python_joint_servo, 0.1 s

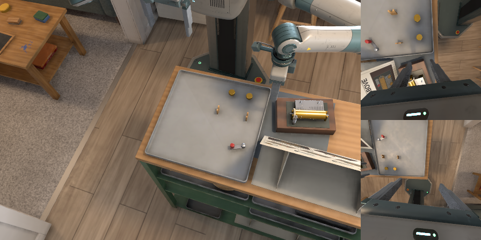R joints 111 11 -63 100 -62 115 -80, 442 11 1185, 0 0 -100, 0 -100 0, 128. L joints 91 74 -72 133 103 -103 -22, 410 380 964, 0 0 -100, -99 -14 0, 62. Torso joints 614. Camera 1069 470 1955, -37 -31 -87, -43 89 -14
right.servo_j([1.929, 0.188, -1.100, 1.749, -1.086, 1.999, -1.388])
right.gripper.move(0.128)
left.servo_j([1.586, 1.299, -1.263, 2.320, 1.791, -1.804, -0.382])
left.gripper.move(0.062)
torso.move(0.614)

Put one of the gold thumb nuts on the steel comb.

right.servo_j([1.935, 0.186, -1.098, 1.740, -1.083, 2.003, -1.390])
left.servo_j([1.635, 1.256, -1.321, 2.334, 1.800, -1.782, -0.107])
left.gripper.move(0.059)
torso.move(0.610)
